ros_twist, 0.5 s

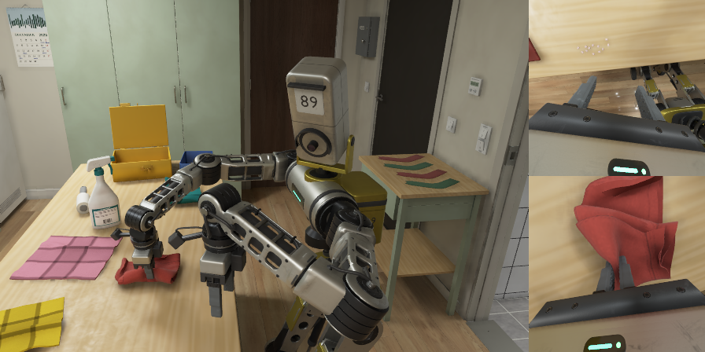R 536 -59 33, -4 -20 -98, -19 -96 21, 10. L 359 329 222, 0 1 -100, -40 -92 -1, 70. Base. Camera 415 982 746, -19 -91 -37, -98 20 1

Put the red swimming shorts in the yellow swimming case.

right_twist: {linear: {x: -0.005, y: -0.014, z: 0.063}, angular: {x: -0.21, y: 0.04, z: 0.01}}
right_gripper: {position: 0.005}
left_twist: {linear: {x: 0.000, y: 0.000, z: 0.000}, angular: {x: 0.00, y: 0.00, z: 0.00}}
left_gripper: {position: 0.070}
cmd_vel: {linear: {x: 0.000, y: 0.000}, angular: {z: 0.000}}
